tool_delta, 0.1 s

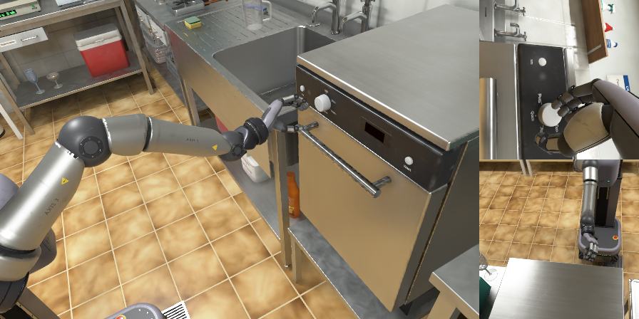R 89 477 701, 90 41 16, 17 -66 74, 36, tips 13 15 104, 18 64 105, 3 63 105, -11 64 102. Camera 717, -8 64 76, 99 13 0

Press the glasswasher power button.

R514520496493489483500t500500500i499499499m500500500r500501500
